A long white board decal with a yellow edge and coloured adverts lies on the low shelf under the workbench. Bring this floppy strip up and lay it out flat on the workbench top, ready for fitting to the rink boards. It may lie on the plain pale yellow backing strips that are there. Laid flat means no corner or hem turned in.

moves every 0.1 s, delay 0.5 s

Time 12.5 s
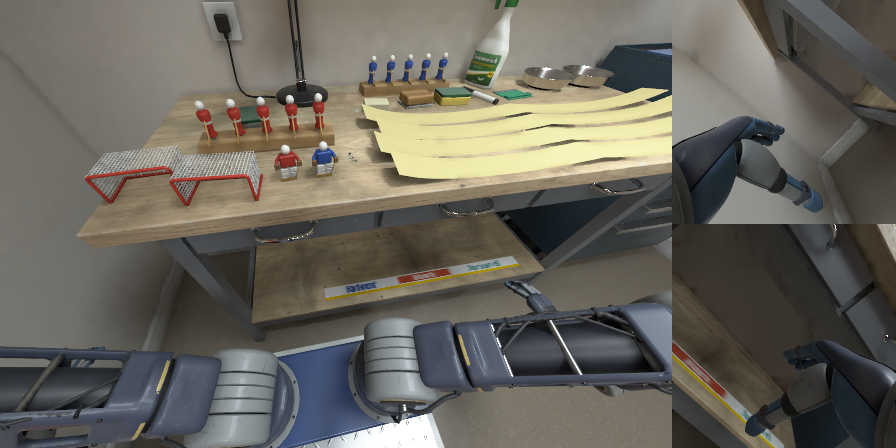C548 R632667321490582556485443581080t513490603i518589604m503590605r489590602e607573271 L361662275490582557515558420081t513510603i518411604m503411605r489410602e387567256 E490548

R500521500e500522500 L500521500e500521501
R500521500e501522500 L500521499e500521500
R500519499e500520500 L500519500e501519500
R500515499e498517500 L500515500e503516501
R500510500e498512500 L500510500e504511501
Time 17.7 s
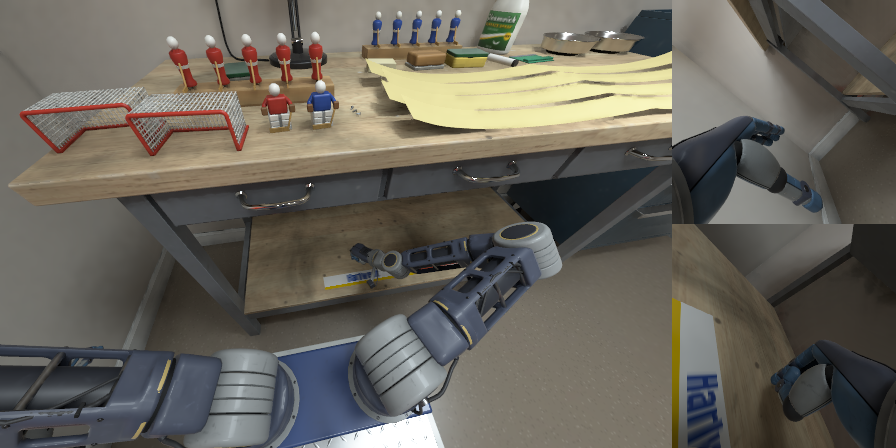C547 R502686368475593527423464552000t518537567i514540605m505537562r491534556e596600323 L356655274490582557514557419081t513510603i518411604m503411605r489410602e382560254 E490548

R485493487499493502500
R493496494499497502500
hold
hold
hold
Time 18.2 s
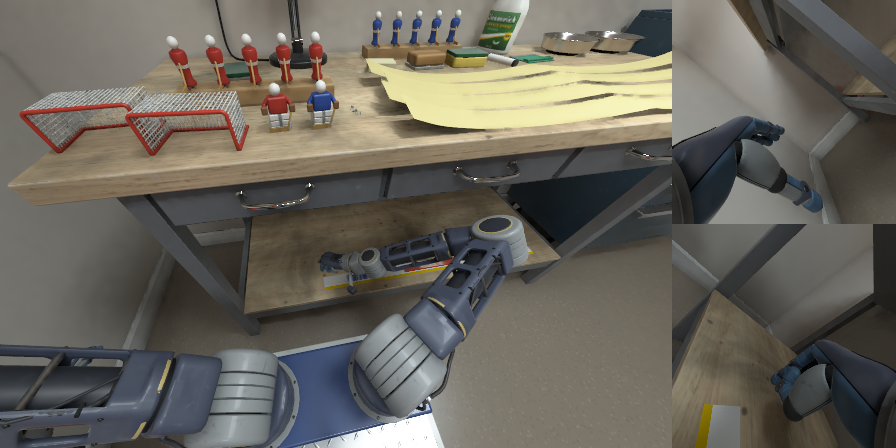C547 R482680355465592515414462533000t518537567i514540605m505537562r491534556e590605331 L356655274490582557514557419081t513510603i518411604m503411605r489410602e382560254 E490548

hold
R501506499500500499500
R501513498
R502520497500500499500
R502525496500501499500
R502526495
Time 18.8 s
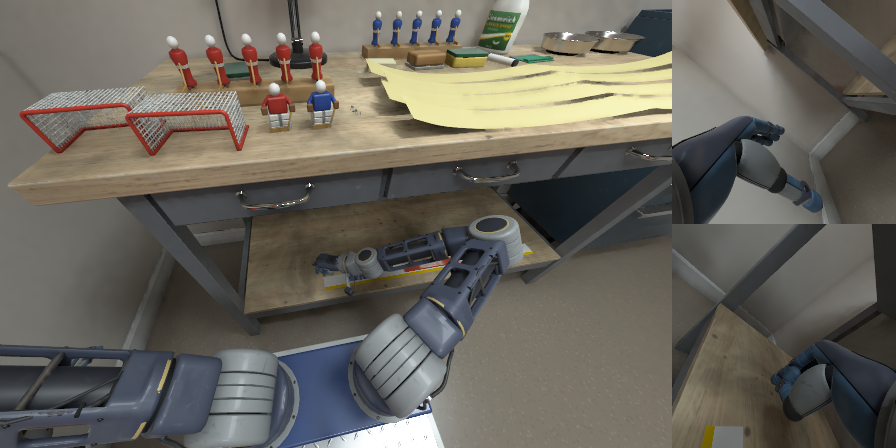C547 R480679354463592513413461531000t518537567i514540605m505537562r491534556e590606331 L356655274490582557514557419081t513510603i518411604m503411605r489410602e382560254 E490548

R502523496500500498500
R502518497
R501515497499500499500
R501511498
R501507498
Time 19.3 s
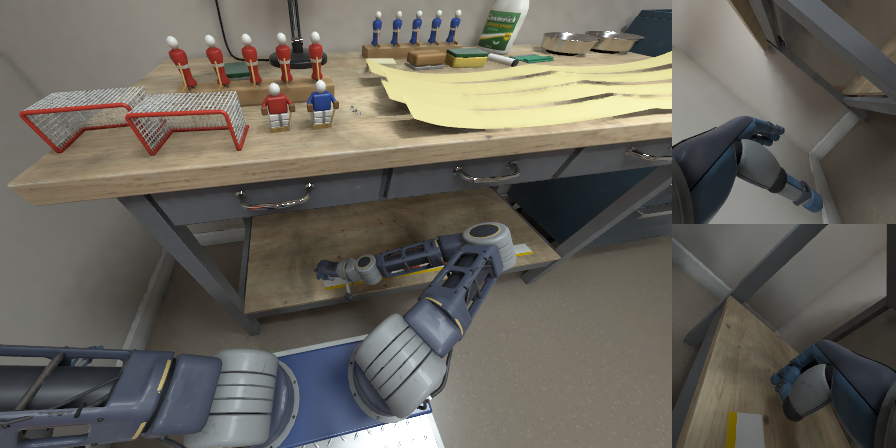C547 R481691352465593513413462532000t518537567i514540605m505537562r491534556e590615332 L356655274490582557514557419081t513510603i518411604m503411605r489410602e382560254 E490548

R501503499
hold
hold
R500500500
R500502500
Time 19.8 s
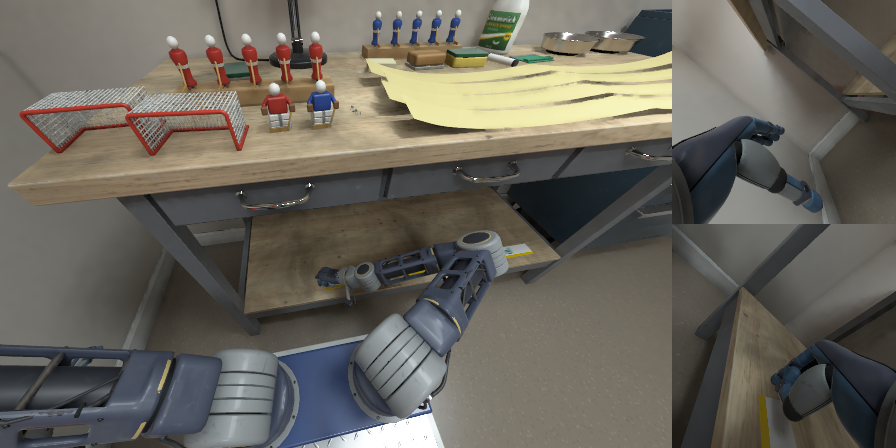C547 R482699351466593512412464532000t518537567i514540605m505537562r491534556e589621332 L356655274490582557514557419081t513510603i518411604m503411605r489410602e382560254 E490548

R500505500
R500506501
R501507501
R501510501
R501512501
R500514501
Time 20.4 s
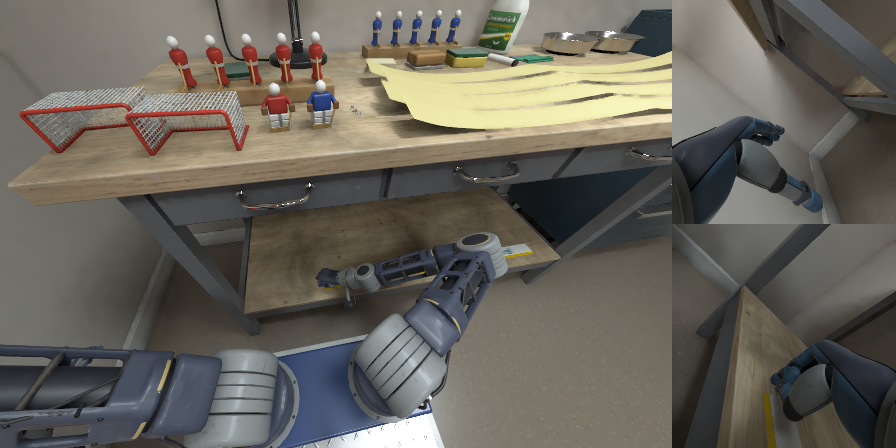C547 R481700351466593512412464532000t518537567i514540605m505537562r491534556e589622332 L356655274490582557514557419081t513510603i518411604m503411605r489410602e382560254 E490548

hold
hold
R501515501
hold
R500514501500501498500i500501500
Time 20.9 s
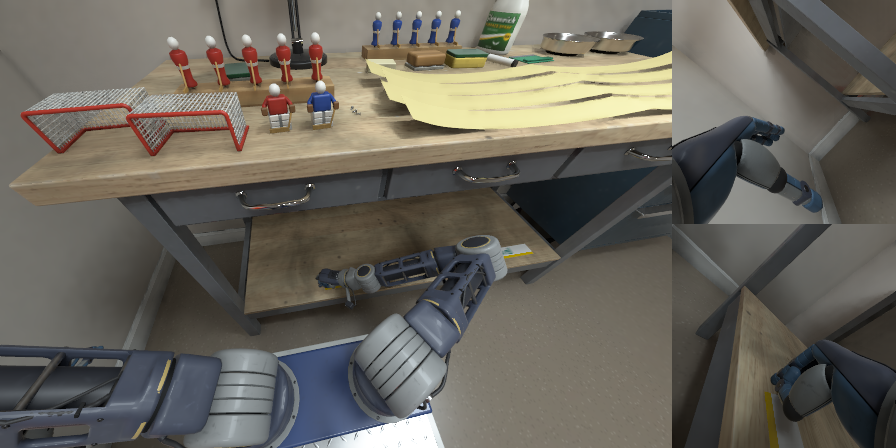C547 R481700351465593512413463531000t518537567i515540604m505537562r491534556e590624331 L356656274490582557514558419081t513510603i518411604m503411605r489410602e382560254 E490548

hold
hold
Ri500502501
Ri499503501
Ri500502501
R501514501i500501500
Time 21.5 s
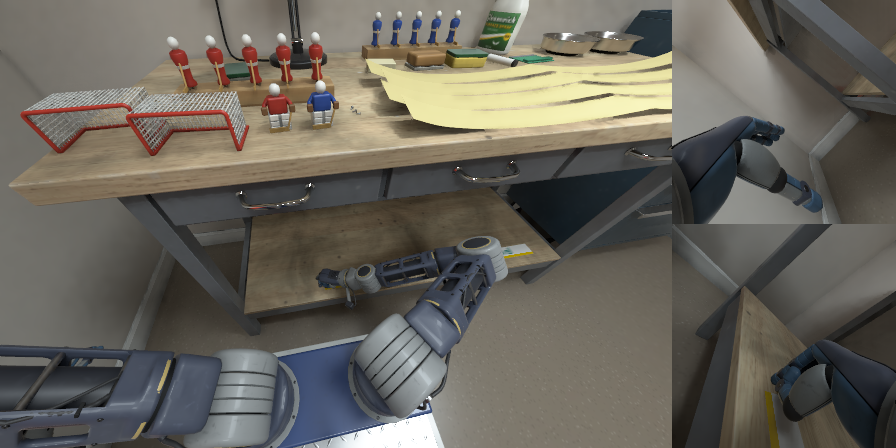C547 R481700351465593513413463532000t518537567i514540605m505537562r491534556e590624331 L356656274490582557514558419081t513510603i518411604m503411605r489410602e382560255 E490548

R501514501
R501515501
R502515501i500499500
hold
R502515501
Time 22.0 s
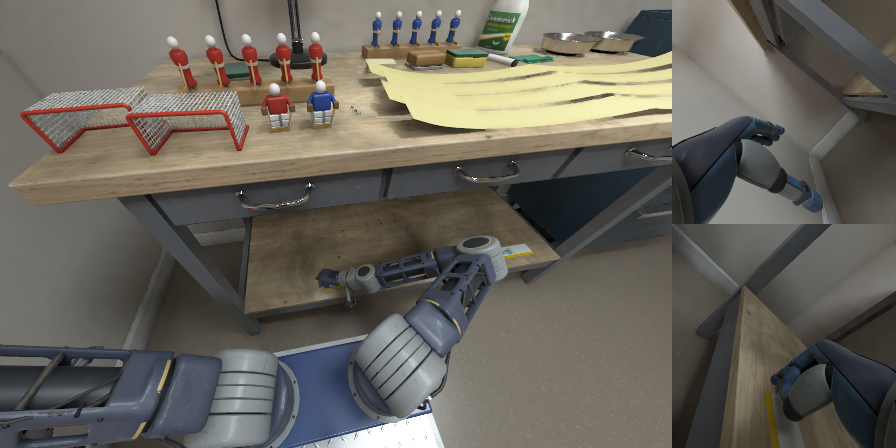C547 R482700351465593513413463532000t518537567i514541605m505537562r491534556e590624331 L356655274490582557514558419081t513510603i518411604m503411605r489410602e382560255 E490548

R502515501i500497499
R502515501
R503515501
Ri501495498
R503515502
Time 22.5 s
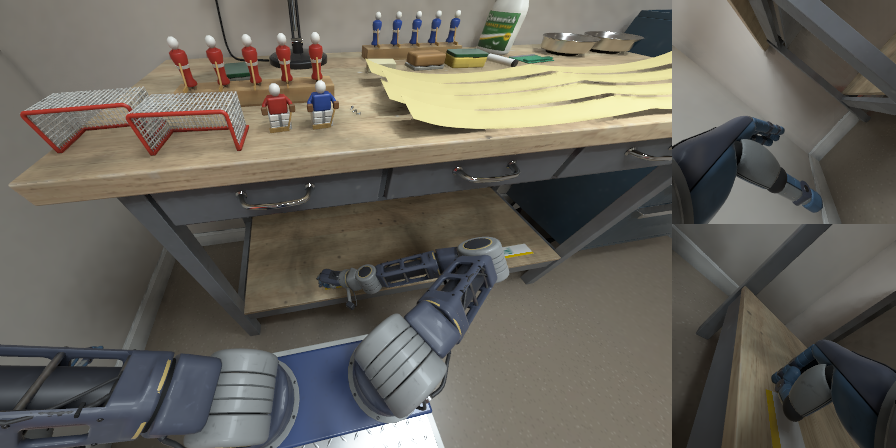C547 R482700351465593513413463532000t518537567i514543605m505537562r491534556e591624330 L356655274490582557514558419081t513510603i518411604m503411605r489410602e382560255 E490548

R503515502i501493498
R503515502i502489496
R503515502i502487496
R503515502
R503515501i502485495
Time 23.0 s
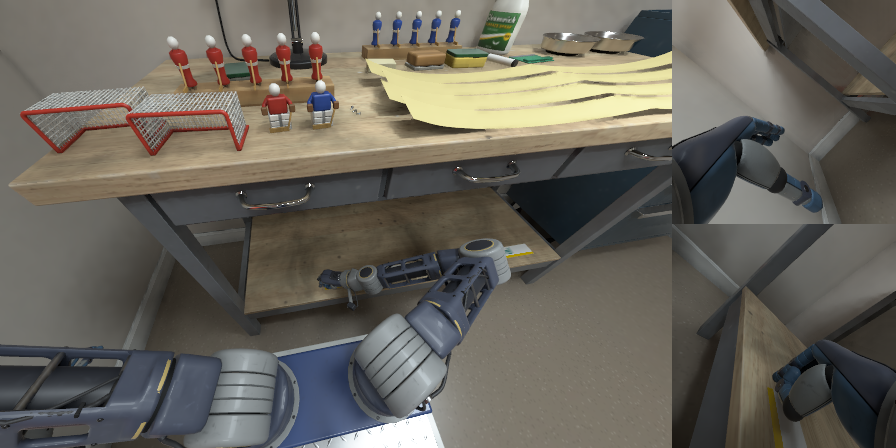C547 R483700350464593513413462531000t518537567i513546606m505537562r491534556e592624329 L356655274490582557514558419081t513510603i518411604m503411605r489410602e382560255 E490548

R503515501i502486495
R504515502i503484495
R504516502i503482494
R504515502i503479493
R504515501
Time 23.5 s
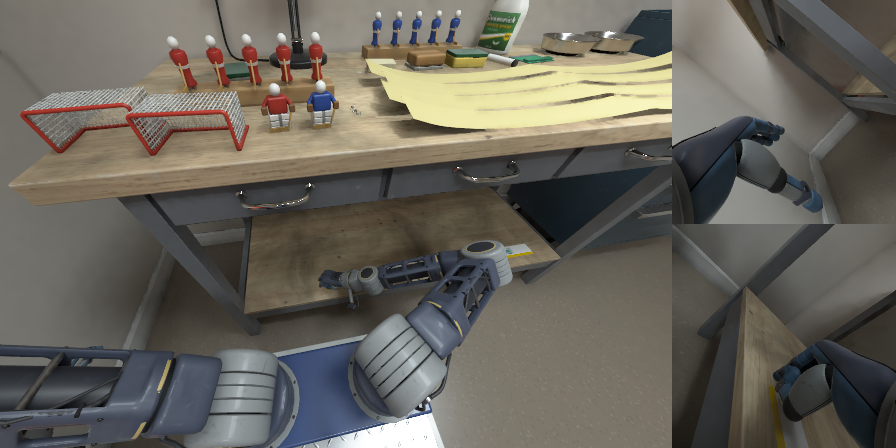C547 R484700350464592513413462531000t518537567i513548607m505537562r491534556e592625328 L356655274490582557514558419081t513510603i518411604m503411605r489410602e382560255 E490548

R505515501i503478492
Ri499478492
Ri500476491
hold
hold
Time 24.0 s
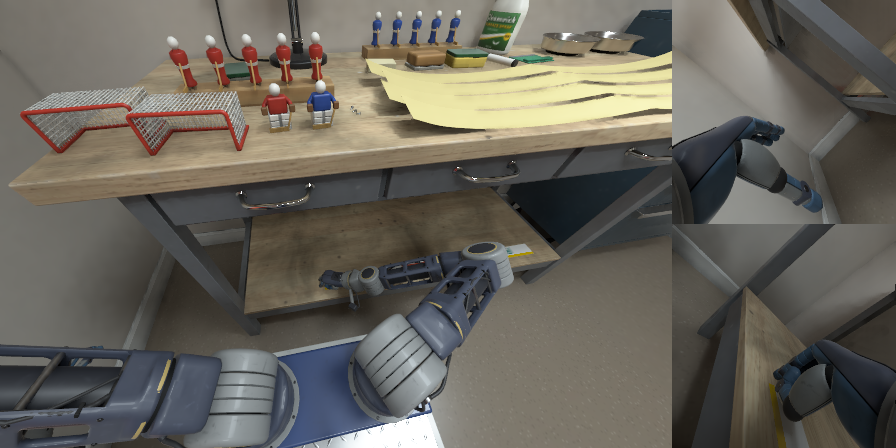C547 R484701351464592514413462532000t518537567i517550607m505537562r491534556e593625327 L356655274490582557514558419081t513510603i518411604m503411605r489410602e382560255 E490548

R504515502i505475490
R505516502i506473490
Ri506472489
R506516502
hold
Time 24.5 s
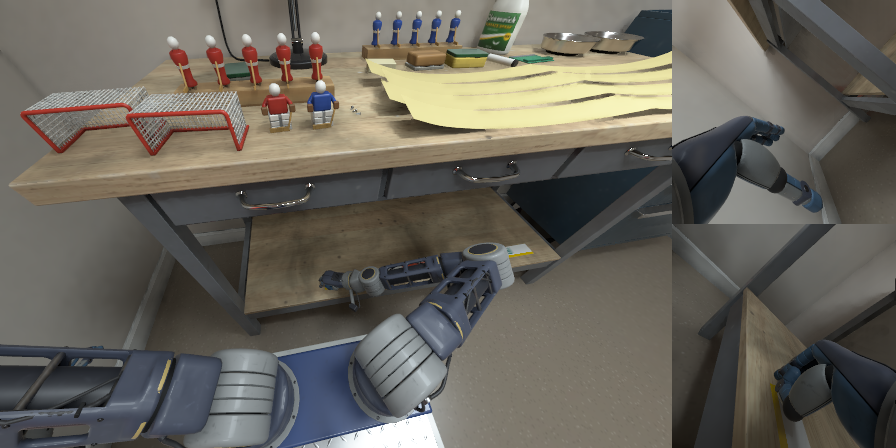C547 R484701350464592513413461531000t518537567i513550607m505537562r491534556e593625327 L356655274490582557514558419081t513510603i518411604m503411605r489410602e382560255 E490548

R507516501
hold
R507516501i507471488
R508516501i507470488
R508516501
R507516501i507468487
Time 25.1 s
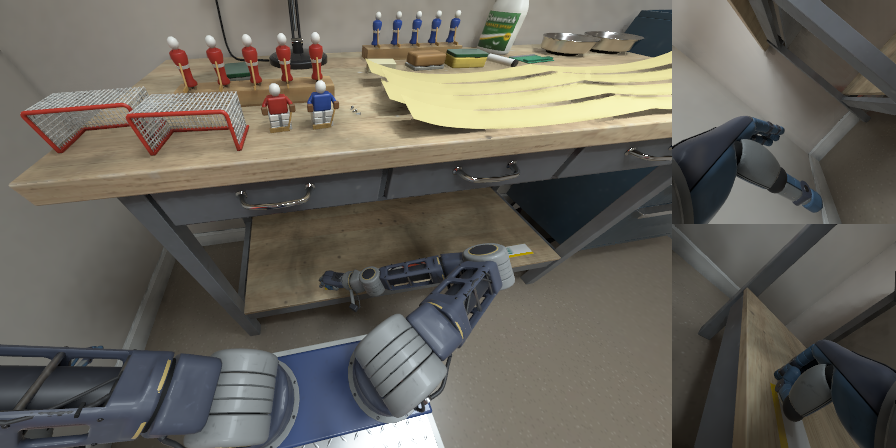C547 R485701349463592513413461531000t518537567i513551607m505537562r491534556e593626326 L356655274490582557514558419081t513510603i518411604m503411605r489410602e382560255 E490548

R508516501i507467487
R508517501
R508516501i508466486
hold
R508516501i508465485
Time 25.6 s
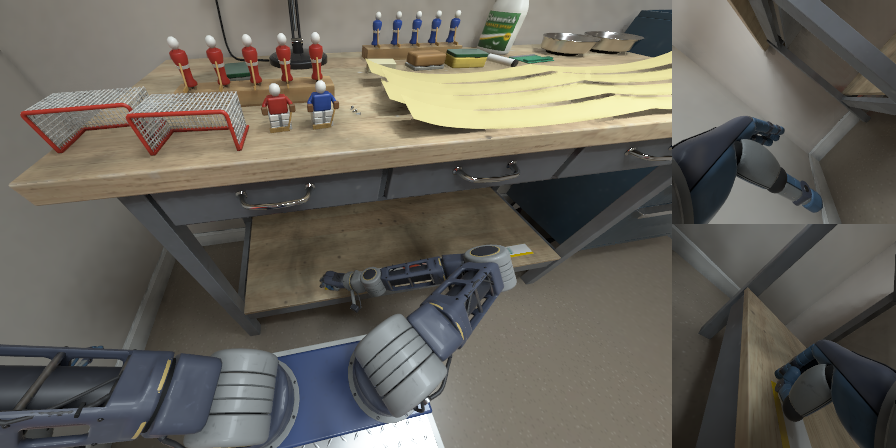C547 R485701349463592513413461531000t518537567i512553607m505537562r491534556e594626325 L356655274490582557514558419081t513510603i518411604m503411605r489410602e382560255 E490548

hold
R508516500
R508517500i508464484
hold
R507516500i509463483
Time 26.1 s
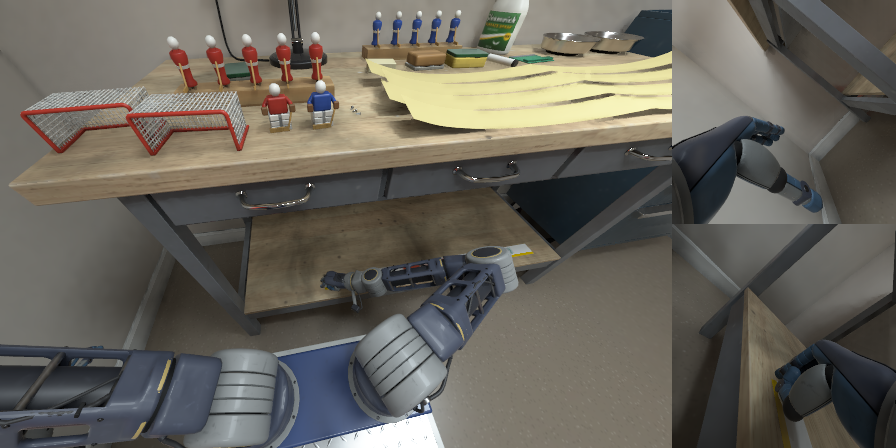C547 R486701349463592513413461531000t518537567i512553607m505537562r491534556e595626324 L356655274490582557514558419081t513510603i518411604m503411605r489410602e382560255 E490548

hold
hold
R506516501
hold
hold
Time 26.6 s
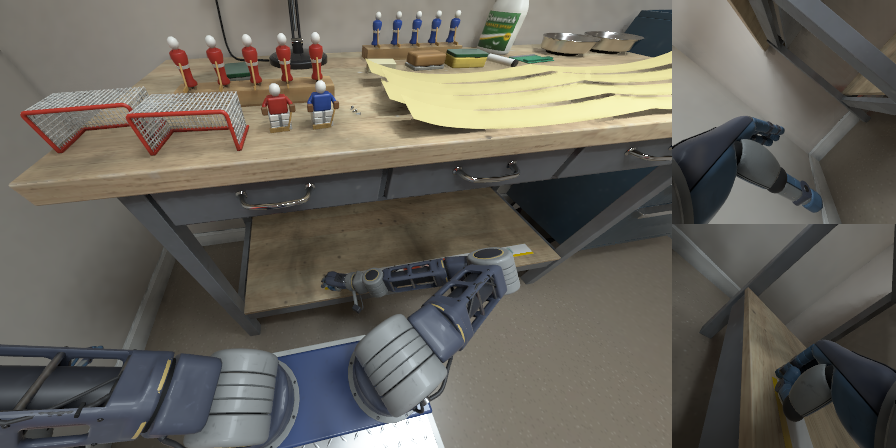C547 R487701349463592514413461531000t518537567i512555608m505537562r491534556e595626323 L356655274490582557514558419081t513510603i518411604m503411605r489410602e382560255 E490548

R507516501
hold
R507516501i509461483
R507516501
R508516500
hold
R507517500
R507517500
